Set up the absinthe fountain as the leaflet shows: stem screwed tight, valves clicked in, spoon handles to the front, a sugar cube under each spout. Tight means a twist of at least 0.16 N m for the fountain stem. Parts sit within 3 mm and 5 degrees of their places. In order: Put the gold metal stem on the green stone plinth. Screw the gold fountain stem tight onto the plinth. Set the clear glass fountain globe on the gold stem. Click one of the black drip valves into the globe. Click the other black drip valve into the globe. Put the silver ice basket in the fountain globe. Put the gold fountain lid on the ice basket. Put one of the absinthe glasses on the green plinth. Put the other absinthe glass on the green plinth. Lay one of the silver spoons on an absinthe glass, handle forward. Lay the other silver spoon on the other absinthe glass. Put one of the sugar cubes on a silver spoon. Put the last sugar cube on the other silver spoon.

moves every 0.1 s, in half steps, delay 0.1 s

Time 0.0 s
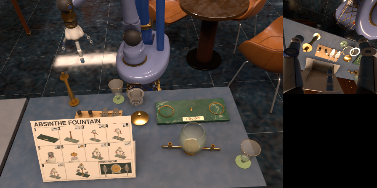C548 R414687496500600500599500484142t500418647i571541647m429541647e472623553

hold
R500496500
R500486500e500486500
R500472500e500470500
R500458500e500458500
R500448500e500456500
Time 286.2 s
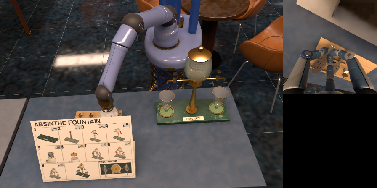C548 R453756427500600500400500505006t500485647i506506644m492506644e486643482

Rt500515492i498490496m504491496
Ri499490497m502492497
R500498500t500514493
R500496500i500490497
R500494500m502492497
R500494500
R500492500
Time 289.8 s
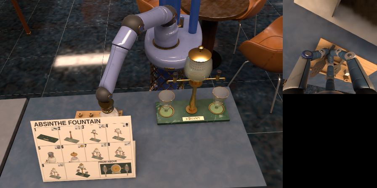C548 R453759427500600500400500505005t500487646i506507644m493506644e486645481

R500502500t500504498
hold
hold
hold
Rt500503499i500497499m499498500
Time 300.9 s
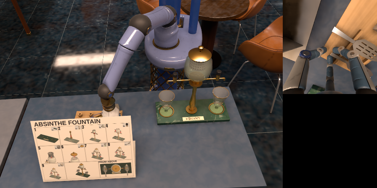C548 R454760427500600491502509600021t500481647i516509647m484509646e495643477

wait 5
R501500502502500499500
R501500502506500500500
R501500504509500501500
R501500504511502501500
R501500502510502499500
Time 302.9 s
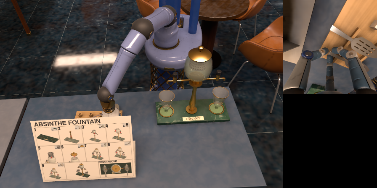C548 R454760428500600500502500600011t500488646i512507647m487507647e497646475

hold
Rt500503500m505498498
Rt500502500
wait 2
R499500498
R498500494t500502499
R499500492
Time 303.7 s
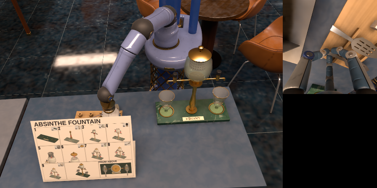C548 R454760427500600500502500600008t500490646i512506646m488506646e497647475

R501500489
R502498487
R501498485
R499498484m506499498
R499500484
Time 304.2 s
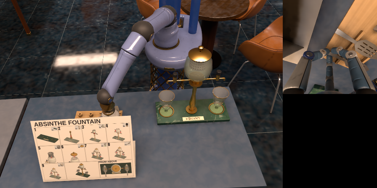C548 R454760423500600500502500600008t500490645i512506646m488506646e497649474

R499500484
R501500483
R499500485
R500500487
R499500490
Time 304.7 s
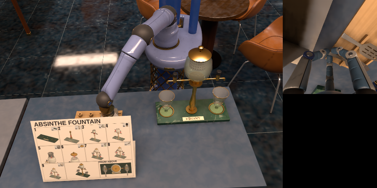C548 R454760420500600501502499600008t500490645i512506646m488506646e497652473

R499500492i495499498
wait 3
Rt500501500i497500499m503499499
Rt500501500i499500500m501500500
Rt500499500i501500500m499501500
Rt500498500i502501500m498501500
Rt500497500
Rt500497500i502502500m498501500
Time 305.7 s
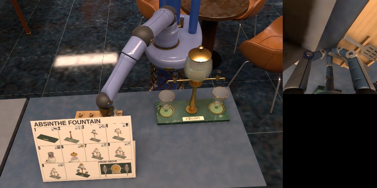C548 R454760418500600500502500600011t500489646i513506647m487507647e497654473

Rt500494500i503502500m497502500
Rm498502500
Rt500495501i502502500
hold
R500496500
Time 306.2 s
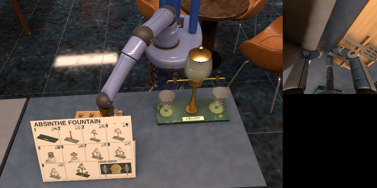C548 R454760419500600500502500600021t500482646i516509646m484509647e497654473

R501492502
R501486504
R501478504500498500500
R500478506500492500500
R497482511500480500500
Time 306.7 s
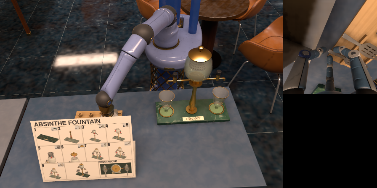C548 R454756419500600500501500600022t500481647i517509647m484509647e497650474

R496488514500472500500
R494490515500466500500
R494490515500464500500
R497492516502464499500
R498494513501464497500
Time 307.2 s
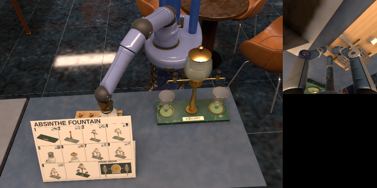C548 R453753423500600500473500596022t500481647i517510647m484509647e496645476

R497494511500462500500
R497496509500464500500
R500498506500464500500
R501500502500464500500
R499500503500464500500
